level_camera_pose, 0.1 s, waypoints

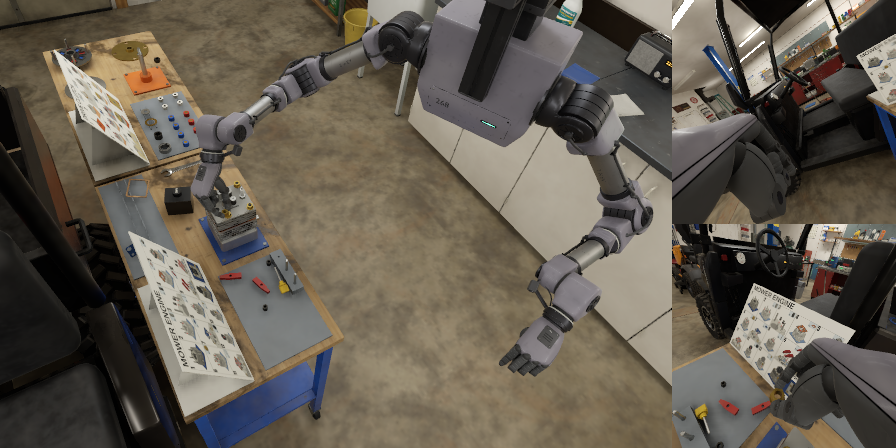R -225 1013 824, 38 91 -17, -58 9 -81, 4, tips 15 33 125, 22 60 126, 5 45 66, -12 42 58, -27 39 54. L 476 986 401, -30 94 -19, 60 34 72, 0, tips 21 -44 80, 20 -47 125, 5 -44 74, -11 -40 66, -27 -37 60. Base. Camera 1256, 7 78 62, 100 -9 0
R444753456538591483442509419004t500500500i500500500m500500500r500500500l500500500 L619747350470594481560534572000t500500500i500500500m500500500r500500500l500500500 B500500500

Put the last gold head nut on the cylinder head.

R431753476538591483442509419000t501507498i500494498 Lt500499500 B500501500
